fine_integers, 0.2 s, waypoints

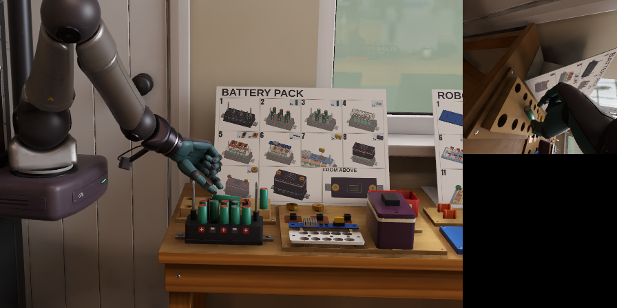R 394 157 58, 71 -6 -71, 8 100 0, 17, tips 15 24 124, 15 69 126, 6 43 75, -10 40 66, -22 39 60. Base. Camera 734 -1326 475, -20 96 -22, 98 20 1
39405,15705,5755,934,23534,-415,1678,1485,2429,12425,1519,6901,12565,611,4314,7457,-996,4018,6645,-2162,3915,5993,0,0,0

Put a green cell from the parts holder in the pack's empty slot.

39536,15820,3679,857,23545,-373,1680,1465,2421,12440,1503,6908,12566,603,4325,7498,-979,4025,6677,-2144,3924,5993,-3,3,-2
